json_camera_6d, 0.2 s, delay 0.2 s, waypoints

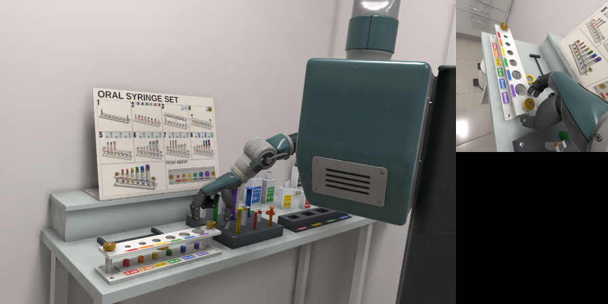R -44 182 1000, -14 99 5, -99 -14 -5, 46, tips 15 16 124, 24 77 125, 6 77 125, -10 41 63, -22 40 57. Base. Camera 411, 10 -98 -15
{"arm": {"position": [-0.044, 0.182, 1.000], "rotation": [0.045, 0.060, -0.997, -0.989, -0.138, -0.053], "gripper": 0.046, "thumb": [0.015, 0.016, 0.124], "index": [0.024, 0.077, 0.125], "middle": [0.006, 0.077, 0.125], "ring": [-0.010, 0.041, 0.063], "little": [-0.022, 0.040, 0.057]}, "base": [0.000, 0.000, 0.000]}

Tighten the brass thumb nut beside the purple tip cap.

{"arm": {"position": [-0.026, 0.183, 1.008], "rotation": [0.047, 0.110, -0.993, -0.992, -0.113, -0.060], "gripper": 0.046, "thumb": [0.014, 0.015, 0.124], "index": [0.024, 0.077, 0.125], "middle": [0.007, 0.078, 0.125], "ring": [-0.010, 0.040, 0.066], "little": [-0.021, 0.040, 0.058]}, "base": [0.000, 0.000, 0.000]}
